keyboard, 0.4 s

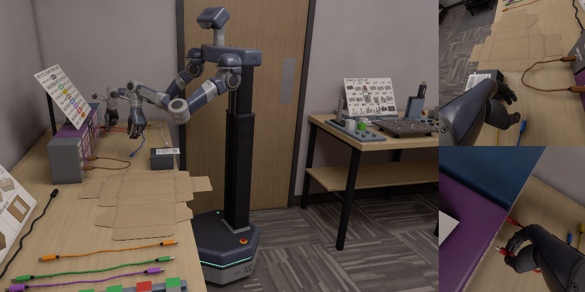R -674 608 1898, -10 88 -45, -20 43 88, 9, tips 15 34 124, 24 57 125, 7 59 125, -10 42 56, -22 42 51. L -433 523 1553, -37 92 12, -60 -34 73, 23, tips 15 -27 125, 24 -65 125, 6 -66 126, -10 -40 66, -22 -39 59. Base. Camera 667, 1 35 94, 100 -2 0

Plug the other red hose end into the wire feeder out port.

R> a5 f1 s1 l1 x9 L> x1
